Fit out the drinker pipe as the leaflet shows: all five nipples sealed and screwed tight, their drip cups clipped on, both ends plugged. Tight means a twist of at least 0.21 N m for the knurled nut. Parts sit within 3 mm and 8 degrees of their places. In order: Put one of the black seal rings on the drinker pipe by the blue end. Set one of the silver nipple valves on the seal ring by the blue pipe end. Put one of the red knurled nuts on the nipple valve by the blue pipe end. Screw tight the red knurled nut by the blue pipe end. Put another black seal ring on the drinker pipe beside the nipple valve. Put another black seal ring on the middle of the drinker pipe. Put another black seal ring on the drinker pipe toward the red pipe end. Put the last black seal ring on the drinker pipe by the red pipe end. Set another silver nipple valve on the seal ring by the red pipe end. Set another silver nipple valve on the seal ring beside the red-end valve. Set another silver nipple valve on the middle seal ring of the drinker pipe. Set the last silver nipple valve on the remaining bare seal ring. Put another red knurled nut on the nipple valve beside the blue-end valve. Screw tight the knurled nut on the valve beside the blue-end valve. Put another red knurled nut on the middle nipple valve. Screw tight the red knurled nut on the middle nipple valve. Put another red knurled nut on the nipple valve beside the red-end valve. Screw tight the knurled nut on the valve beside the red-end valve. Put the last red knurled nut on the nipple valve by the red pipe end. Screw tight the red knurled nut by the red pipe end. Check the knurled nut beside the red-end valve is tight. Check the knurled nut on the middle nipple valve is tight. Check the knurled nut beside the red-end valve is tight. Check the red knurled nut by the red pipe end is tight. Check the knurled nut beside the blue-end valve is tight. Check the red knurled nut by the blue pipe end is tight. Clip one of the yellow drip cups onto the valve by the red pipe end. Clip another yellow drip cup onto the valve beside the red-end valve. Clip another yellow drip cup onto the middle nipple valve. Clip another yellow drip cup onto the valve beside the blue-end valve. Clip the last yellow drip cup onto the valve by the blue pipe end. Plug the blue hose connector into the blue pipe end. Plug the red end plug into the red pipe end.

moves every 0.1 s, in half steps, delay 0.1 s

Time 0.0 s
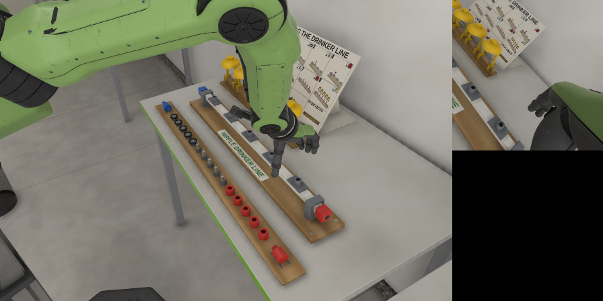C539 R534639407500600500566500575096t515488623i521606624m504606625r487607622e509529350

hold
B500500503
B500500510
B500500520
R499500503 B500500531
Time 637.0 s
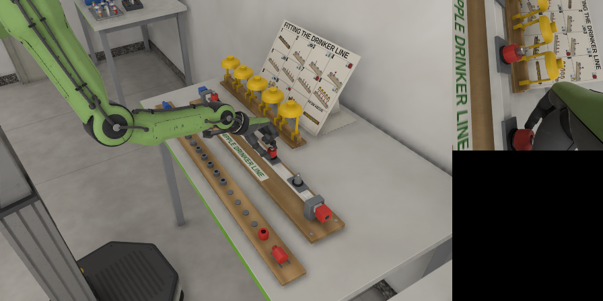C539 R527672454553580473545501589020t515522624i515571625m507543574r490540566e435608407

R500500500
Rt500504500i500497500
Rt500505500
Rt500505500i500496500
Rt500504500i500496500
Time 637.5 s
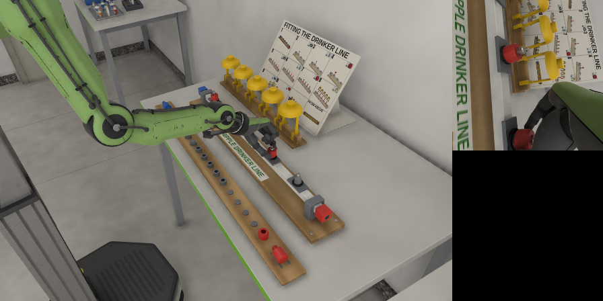C539 R527672454553580473545501589015t515526624i515569625m507543574r490540566e435608407

Rt500501500i499500500
R502500499504508505500t500506499i500495499m500500499r500500499
R504498499505514511500t501511497i502490497m500500497r500500497
R504498501509520516500t501513496i502486496
R504498501512524517500m500500497r500500497
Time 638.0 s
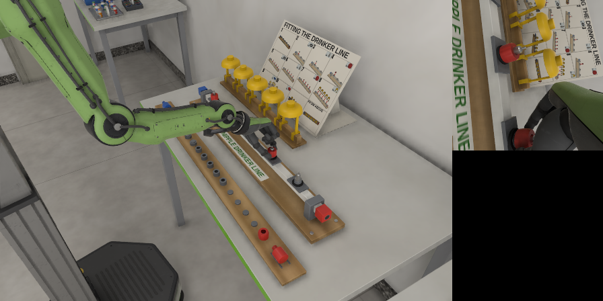C539 R527672454549583472549500587012t515528624i515567625m507544573r490540565e436608408

R504498501512526517500t501514496i501486496m500500497r500500497
R504498501511526515500i502487497m500500497
R504498501513526515500m500500497r500500497
R504498501513526515500
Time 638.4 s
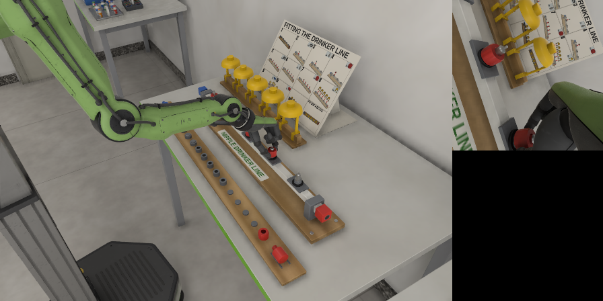C539 R527672454534590472563500577011t514528624i515566625m507544569r490540561e439607410

R504498499512526513500t503514496i501488497m500500497r500501497
R504498499512526513500
R504498499514526510500m500500497r500501498
R502498499514526510500
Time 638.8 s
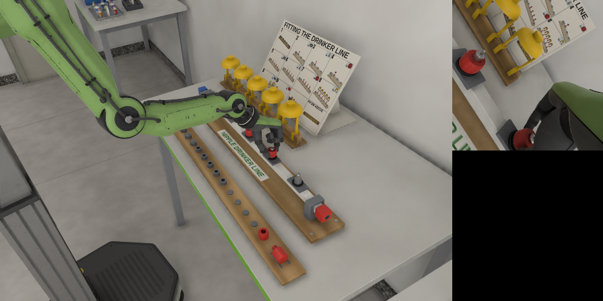C539 R527672454520595476577501564011t514528624i515565625m507544565r490541558e441606411

R502498499516528510500
R502498499516528510500m500501499r500501499
R501498497515528508500
R501498497515528508500
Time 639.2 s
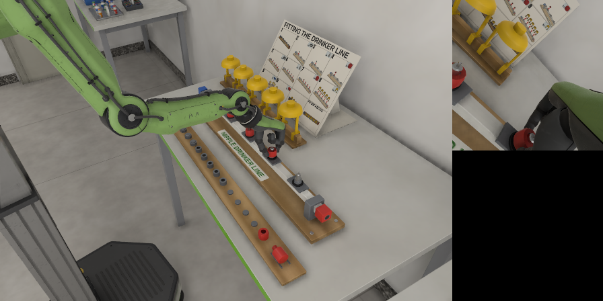C539 R527672454509598483588500548011t514529624i515566625m507544563r490542556e443605412

R501498497516528505500
R503498497516526505500
R501498497516526505500
R501500497516526505500
